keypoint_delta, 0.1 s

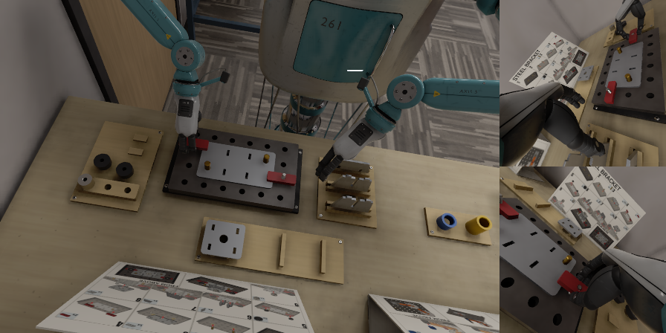R -81 731 471, 4 100 -2, -14 -2 -99, 21, tips 15 27 124, 21 62 126, 4 63 125. L 270 661 389, 0 100 0, 74 0 67, 83, tips 15 2 125, 24 -96 125, 7 -96 125. Base. Camera 800, 8 87 48, 100 -10 0

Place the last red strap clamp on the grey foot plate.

R499513500498501485502501514t502516495i499488496m500495499 L500500500497500497503500503t500500500i500500500m500500500 B500500500
